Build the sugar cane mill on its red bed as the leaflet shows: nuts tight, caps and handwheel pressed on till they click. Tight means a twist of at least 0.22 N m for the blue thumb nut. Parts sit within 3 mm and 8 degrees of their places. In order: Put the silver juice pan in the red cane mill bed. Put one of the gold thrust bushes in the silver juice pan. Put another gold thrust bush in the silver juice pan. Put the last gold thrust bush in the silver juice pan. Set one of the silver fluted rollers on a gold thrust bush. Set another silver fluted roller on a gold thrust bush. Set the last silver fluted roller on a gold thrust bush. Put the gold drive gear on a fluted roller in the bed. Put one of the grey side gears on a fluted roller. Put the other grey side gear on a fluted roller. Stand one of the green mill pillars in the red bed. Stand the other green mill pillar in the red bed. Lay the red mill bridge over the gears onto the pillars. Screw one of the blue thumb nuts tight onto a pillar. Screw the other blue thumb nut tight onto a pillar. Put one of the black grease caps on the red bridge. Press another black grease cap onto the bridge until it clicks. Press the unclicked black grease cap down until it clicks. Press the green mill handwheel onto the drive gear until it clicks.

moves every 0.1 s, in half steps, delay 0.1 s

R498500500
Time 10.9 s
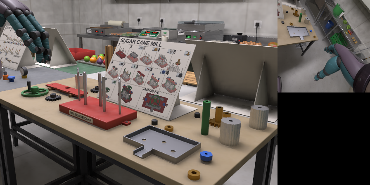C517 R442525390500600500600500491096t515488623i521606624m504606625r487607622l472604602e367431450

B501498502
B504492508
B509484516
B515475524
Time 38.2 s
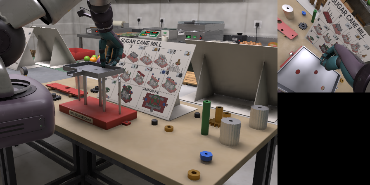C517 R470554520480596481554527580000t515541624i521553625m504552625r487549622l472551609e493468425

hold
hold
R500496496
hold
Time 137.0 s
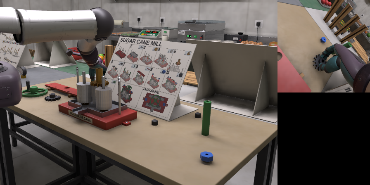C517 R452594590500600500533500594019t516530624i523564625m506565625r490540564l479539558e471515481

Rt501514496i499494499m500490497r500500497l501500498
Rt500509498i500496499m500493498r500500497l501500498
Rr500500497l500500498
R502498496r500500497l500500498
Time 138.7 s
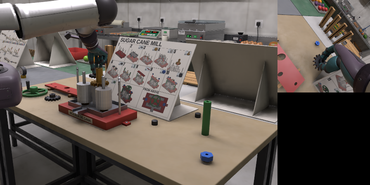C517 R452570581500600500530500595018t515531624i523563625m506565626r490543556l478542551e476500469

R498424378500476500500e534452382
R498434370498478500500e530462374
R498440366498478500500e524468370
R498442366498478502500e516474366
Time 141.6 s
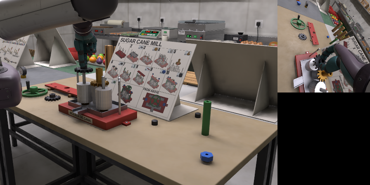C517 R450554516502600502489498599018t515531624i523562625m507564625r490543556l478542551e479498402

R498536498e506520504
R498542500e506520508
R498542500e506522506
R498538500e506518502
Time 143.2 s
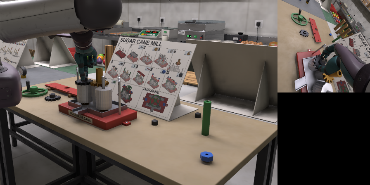C517 R450564516503600502490498599035t515522624i524572626m506572625r490541564l478540557e481502403

R490428506r500500502e494466506
R476420520r500500502l500500501e498460526
R460430536500498502500r500499501e504462550
R440462554t500499500i500501500m500501500e512466580
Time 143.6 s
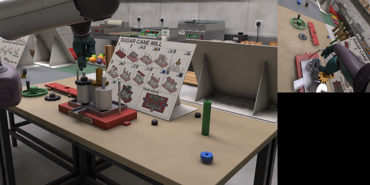C517 R447552518503600502489498599035t515522624i524572626m506572625r490541566l478540559e480495406

R426500570498496502500l501499501e518478608
R416532576498494502500e516488628
R414554578m500501500e512502636
R416562576500496502500e506512634
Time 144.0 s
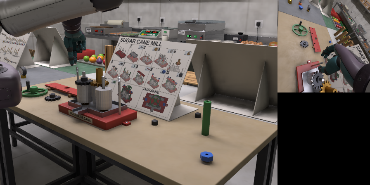C517 R435555531501600501487499599037t515521624i524573626m506573625r490540566l479539560e483493426

R416566576500496500500e500524636
R416566576500496502500e492534636
R416568574500496500500e486542632
R420572570500496502500e480546622
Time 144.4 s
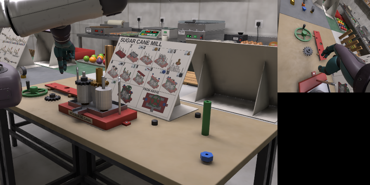C517 R421566544500600500484500599037t515521624i524573626m506573625r490540566l479539560e482497449

R426574566500496500500e476552612
R438576556500496502500e476556592
R452572544e480556570
R468562528502498500500e484548548
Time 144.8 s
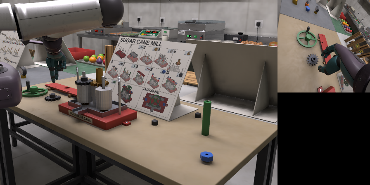C517 R410579555500600499482501598037t515521624i524573626m506574625r490540566l479539560e478506467

R480548514e490538530
R490532504
hold
hold
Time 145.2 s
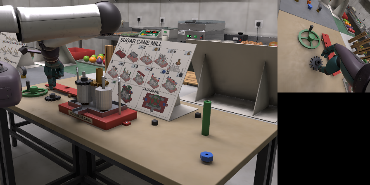C517 R407586557500600500482500598037t515521624i524573626m506574625r490540566l479539560e477511471

R500500498
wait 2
R500516496
R500534496
R500544496
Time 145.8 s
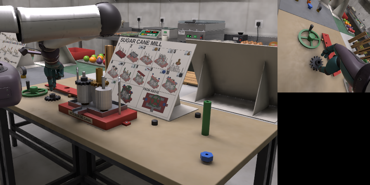C517 R407587557500600500482500598037t515521624i524573626m506574625r490540566l479539560e477513471

R498538496t500506500i500492500m500494500
R498524496t500512500i500486500m500488500
R498512496t500512500m500488500
Rt500509500i500492499m500495500
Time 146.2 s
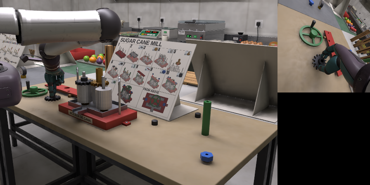C517 R407594557500600500482500598022t515528625i524564626m506566626r490540566l479539560e477516471

Rt501502499m500499499
Rt501508497i499493498m500496498r500500499l500500499
Rt502514495i498491497m499493497r500500497l500500497
Rt502516495i498490497m499493497l501500497
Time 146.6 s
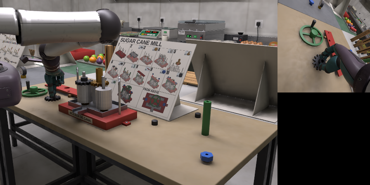C517 R407594557500600500482500598018t515529624i525562626m506563625r490540565l479539558e477516471

Rt502516495m500492497r500500497
R500494496i498490497r500500497l501501497
R502482492m500493498
R508464478500508500500r500500497l500500498
R514446458500522500500r500500497l500500498e516480466
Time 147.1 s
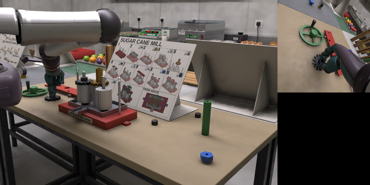C517 R407593556500600500482500598017t515530624i525561626m506563625r491540561l479540555e477515470

R524436434500534500500
R532432412500538500500
R540432398500540500500i498489497r499501498l500501498e528462420
R542436390500540500500e526460412
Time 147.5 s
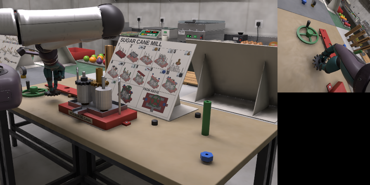C517 R411583545500600500500500600017t515530624i525562626m506563625r491540558l479540553e481510460

R542442388500542500500e522464412
R542444386500542500500r500502499l500501499e514464410
R544444386498544500500e510460406
R546444386498546500500e506458402
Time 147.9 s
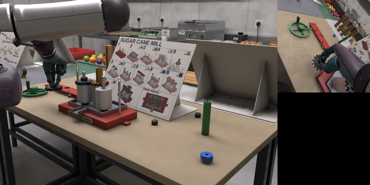C517 R419573527499600501524499597017t515530624i525561626m506563625r490541556l478541551e485504444

R550444392498546498500e502456400
R556444400498546498500e496458396
R564446412498546498500
R572446426498546500500
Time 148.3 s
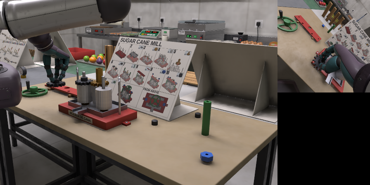C517 R427564509500600501549499587017t515530624i525561626m506563625r490542556l478542551e484497426

R580448440498546500500
R588450454500546500500e476480404
R596452466500546500500e476486416
R606452480500544500500e478490430
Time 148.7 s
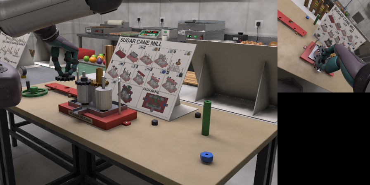C517 R441555499500600500570500571017t515530624i525561626m506563625r490542556l478542551e480493409

R612456488498542500500e478484448
R614464494500542500500e482488464
R604478496500540498500e490490480
R586494496500538498500e498496496
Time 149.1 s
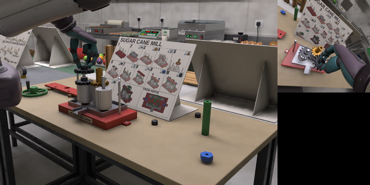C517 R460549498499600500586500551017t515530624i525561626m506563625r490542556l478542551e477492401

R562510498500530498500
R536522498
R516522498
R504514498i497489496m500493497r499501500
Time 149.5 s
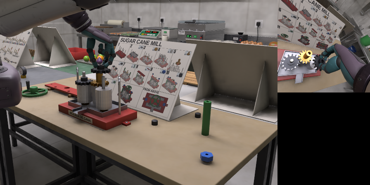C517 R470551497500600500593500537017t515530624i525561626m506563625r490542556l478542551e478492402

hold
hold
R498498500
hold
